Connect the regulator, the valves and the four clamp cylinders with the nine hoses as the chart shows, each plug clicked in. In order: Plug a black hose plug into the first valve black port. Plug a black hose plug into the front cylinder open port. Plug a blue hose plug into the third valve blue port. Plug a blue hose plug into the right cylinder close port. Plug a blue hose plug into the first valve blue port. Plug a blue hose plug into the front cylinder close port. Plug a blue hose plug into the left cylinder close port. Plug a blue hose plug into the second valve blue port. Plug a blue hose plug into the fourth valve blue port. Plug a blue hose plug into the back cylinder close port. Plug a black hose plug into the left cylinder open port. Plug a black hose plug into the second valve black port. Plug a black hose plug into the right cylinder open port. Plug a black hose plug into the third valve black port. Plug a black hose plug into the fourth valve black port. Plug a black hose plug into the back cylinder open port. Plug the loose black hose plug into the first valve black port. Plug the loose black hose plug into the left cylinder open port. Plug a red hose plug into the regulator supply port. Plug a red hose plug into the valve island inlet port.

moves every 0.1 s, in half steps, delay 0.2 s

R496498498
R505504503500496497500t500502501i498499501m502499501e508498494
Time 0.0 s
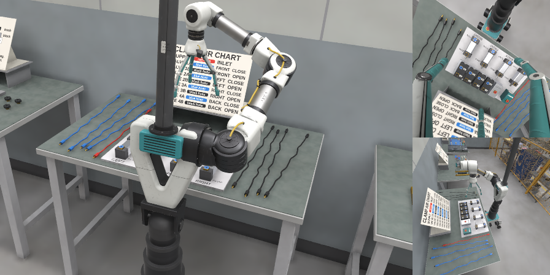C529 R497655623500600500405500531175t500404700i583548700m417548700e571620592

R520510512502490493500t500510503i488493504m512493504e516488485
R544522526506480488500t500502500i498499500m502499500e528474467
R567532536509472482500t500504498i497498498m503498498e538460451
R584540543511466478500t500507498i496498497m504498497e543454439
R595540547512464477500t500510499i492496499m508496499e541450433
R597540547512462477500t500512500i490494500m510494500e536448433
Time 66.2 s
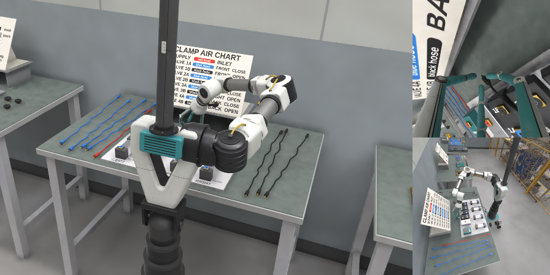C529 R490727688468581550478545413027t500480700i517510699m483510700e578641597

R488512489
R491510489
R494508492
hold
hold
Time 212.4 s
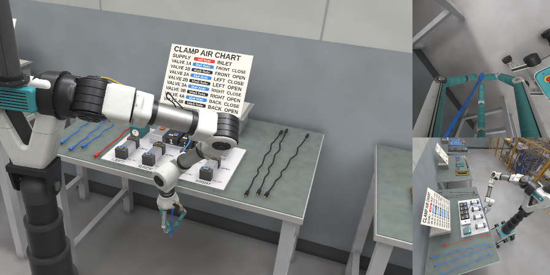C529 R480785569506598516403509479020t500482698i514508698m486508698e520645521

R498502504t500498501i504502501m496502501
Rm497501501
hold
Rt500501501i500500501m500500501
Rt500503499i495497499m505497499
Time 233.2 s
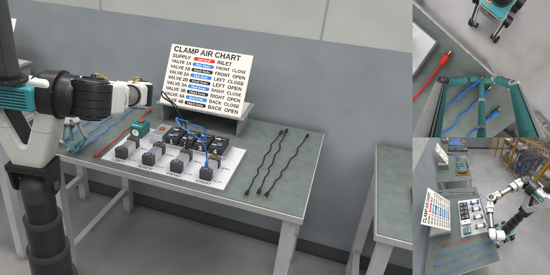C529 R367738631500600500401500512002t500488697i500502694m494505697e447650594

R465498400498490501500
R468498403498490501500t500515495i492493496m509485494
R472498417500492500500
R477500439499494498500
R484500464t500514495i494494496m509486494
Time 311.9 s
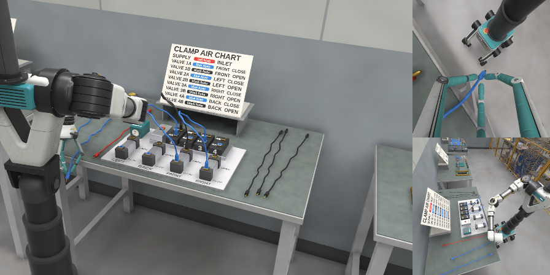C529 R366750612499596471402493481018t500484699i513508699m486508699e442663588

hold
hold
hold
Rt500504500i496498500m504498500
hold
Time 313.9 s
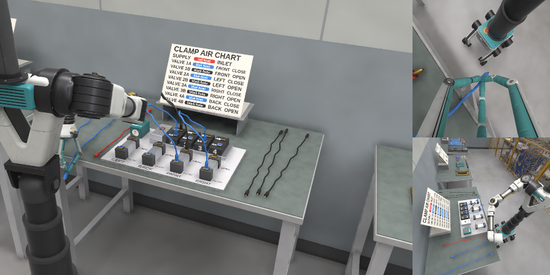C529 R366749612499596471402493481000t500494701i504502698m494506700e442663588

hold
Rm521485490
R496496498
R495482494
R494464489
R493436482
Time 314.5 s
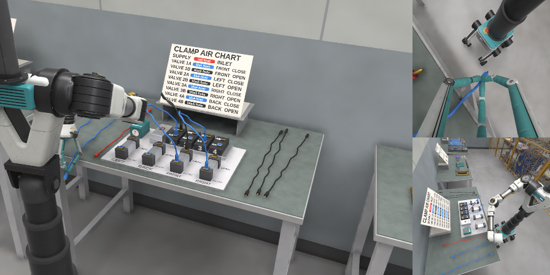C529 R366749612499596471402493481000t500494701i504502698m494506701e442663588

R492416478
R491400473
R490396475500498500500
R491394476500496500500
R494394479503494500500
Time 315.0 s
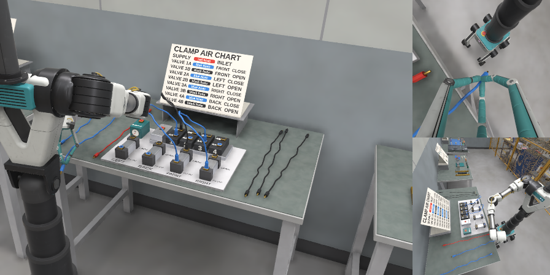C529 R364735609499596471402493481000t500494701i504502698m494506701e445658590

R495388481507486502500
R498382481511478504500
R498378478514470504500
R495374478517466505500e512414524
R494374477518462503500e510398525
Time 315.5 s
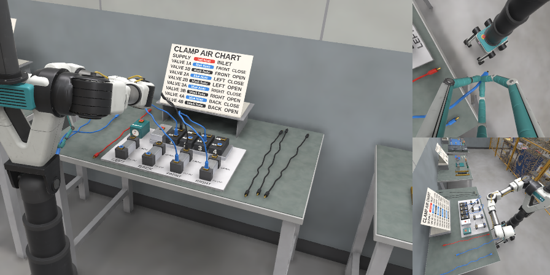C529 R364712605499597476404492472000t500494701i504502698m494506701e448649593

R492374478519462505500e509390524
R495372481519462505500e512380518
R497370484518462506500e514384511
R500368484518462506500e514396504
R499368480518460506500
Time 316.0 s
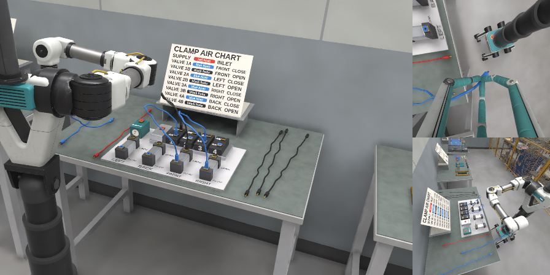C529 R363689602500599488414494449000t500494701i504502698m494506701e450629598

R497366477519462505500e511388494
R494366477519462505500e508388491
R494366477519462505500
R494368477519462505500e515400480
R498370478521460506500e519396472
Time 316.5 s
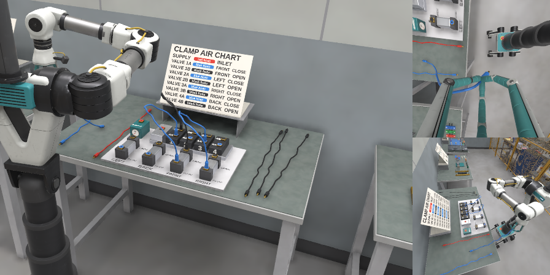C529 R363660599497600503433500426000t500494701i504502698m494506701e452606598

R498370481521462506500e522404470
R498370478521462506500
R496374480519462505500
R499392483517468505500e517436471
R498416488513474503500e523440468
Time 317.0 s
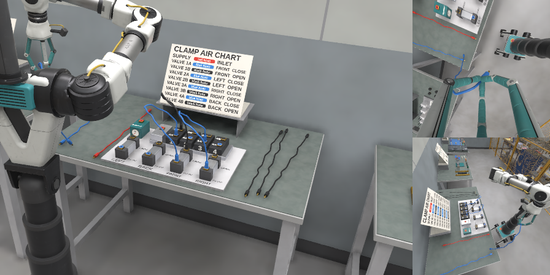C529 R362635597490598515453509412000t500494701i504502698m494506701e455586593

R499448493507484502500e523456474
R499474496504492502500i485491493
Rt500518493m522485490
Rt500519492i484490492m522485489
Ri483490492m523484489
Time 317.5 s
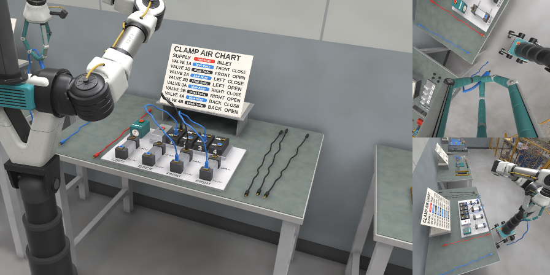C529 R363619595485597521469515406000t500494701i504503698m494506701e457575588

Rt500520492i482489492m524484488
Rt500521491i482489491
Ri481489491m525483487
R496500498t500522491i480488491m526483487
Rt500522490i480488490m526482486
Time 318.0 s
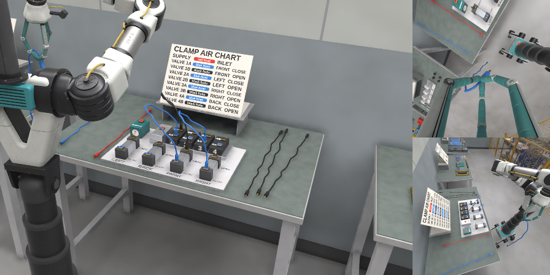C529 R363619595485597521469516406000t500494701i504503698m494506701e458575588

Rt500523490i479487490m527482486
Ri478487489m528482485
Rm528481485
Rt500524489i477486488m529481484
Rt500525489m530480484
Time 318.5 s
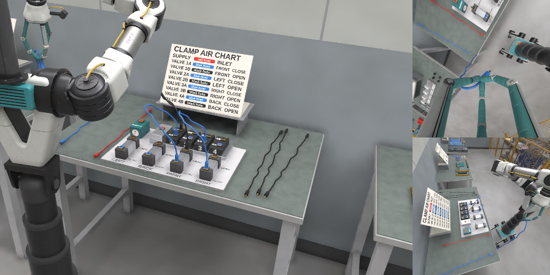C529 R362619595485597521469515406000t500494701i503503698m494506701e458575588

Ri476486487m530480483
hold
hold
hold
hold
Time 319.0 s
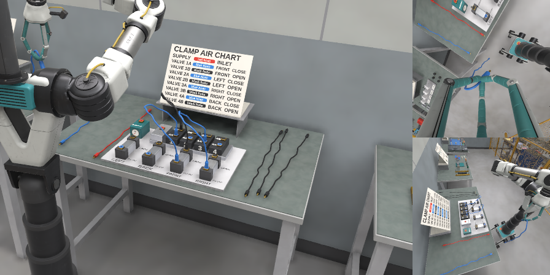C529 R362619595485597521469515406000t500494701i503502698m494506701e458575588

hold
hold
hold
hold
hold
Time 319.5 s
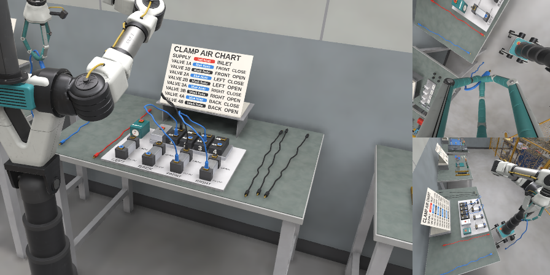C529 R362619595485597521469515406000t500494701i503502698m494506701e458575588

hold
hold
hold
hold
hold
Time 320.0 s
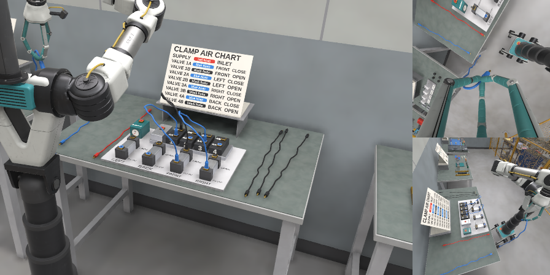C529 R362619595485597521469515406000t500494701i503503698m494506701e458575588

hold
hold
hold
hold
hold
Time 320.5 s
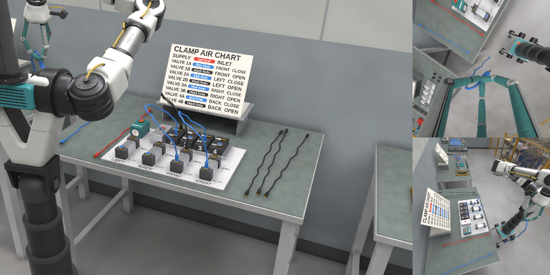C529 R362619595485597521469515406000t500494701i503503698m494506701e458575588

hold
hold
hold
hold
hold
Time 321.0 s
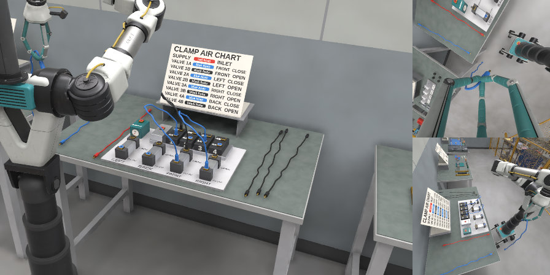C529 R362619595485597521469515406000t500494701i503503698m494506701e458575588

hold
hold
hold
hold
hold
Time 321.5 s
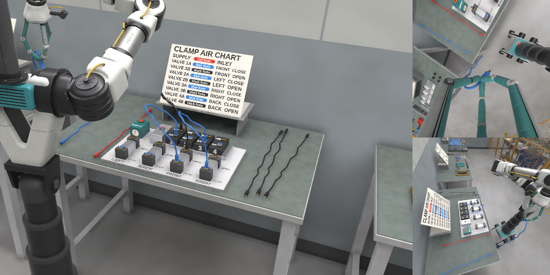C529 R362619595485597521469515406000t500494701i503503698m494506701e458575588

hold
hold
hold
hold
hold
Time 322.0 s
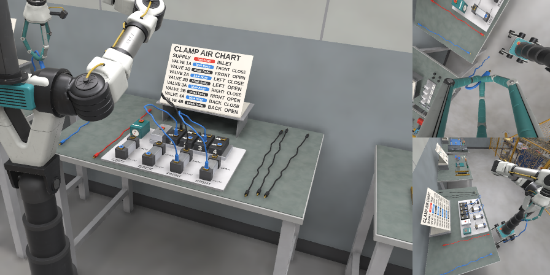C529 R362619595485597521469515406000t500494701i503503698m494506701e458575588

hold
hold
hold
hold
R497500497
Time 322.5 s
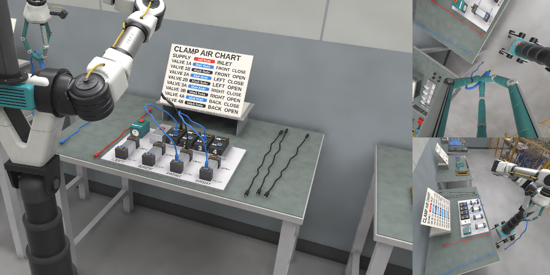C529 R362619595485597521469515406000t500494701i503503698m494506701e458575588

R506506495500492497500
R517514492502484496500
R530522483502472493500
R541528477501462492500
R545534474500456490500
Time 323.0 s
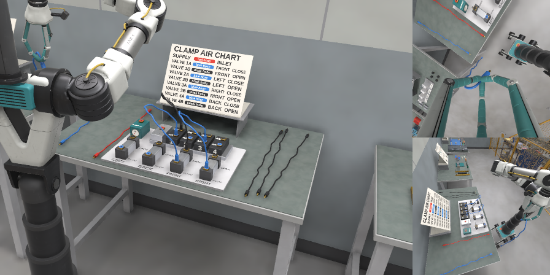C529 R364621594485597521474516405000t500494701i503503698m494506701e459576588

R545538474501454489500
R545538476501454489500
R544538478501454489500
R542538476500452487500
R542540476500452487500e544528488
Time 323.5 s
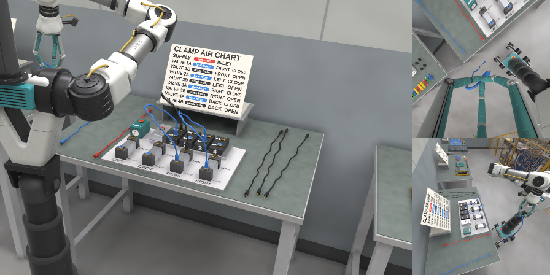C529 R374628590486597517505518402000t500494701i503503698m494505701e467583588

R541540477500452487500t500525488i476485487m531480483e548516479
R544540478501454489500e551516477
R544540475501454489500t500526488i475484487e546528481
R545544474500454490500m532480482e546540484
R548554477498452491500
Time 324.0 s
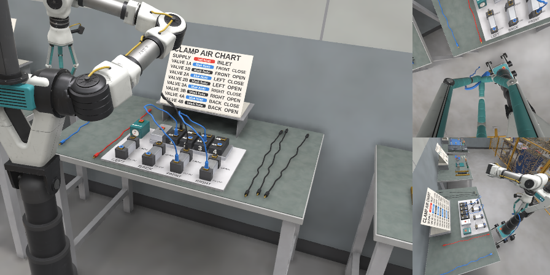C529 R383636585489598513536517408000t500494700i503503698m494505701e475589585

R552566478497452493500
R559584478493454495500
R565598478493454498500
R567606482492454499500t500523490i479486489m528483485
R567606484490452500500t500517493i486491493m521487490
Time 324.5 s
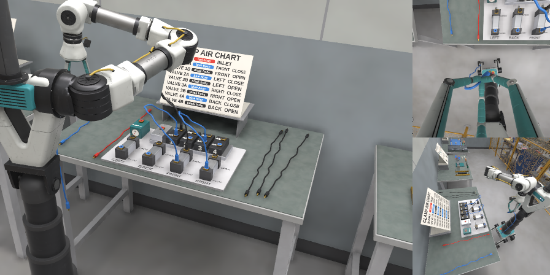C529 R394648581490599509565513425000t500494700i503503698m494505701e485600582

R566604486489452499500
R566604483489452499500i486490494
R567604482490454500500e569568411
R567602484490454500500e565558409
R564596502490456503500e554548415
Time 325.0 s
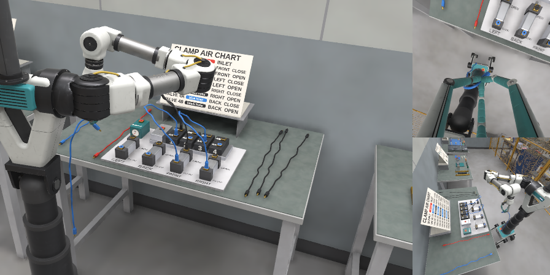C529 R409673577489599497588508453000t500494700i503504698m493505701e500619570

R554588526489460506500t500520492i483488492m525485488
R544574564486468511500t500521491i481487491m527484487
R534564593484476515500
R526552615481480518500
R521546622482484519500t500523490i480486489m528483485
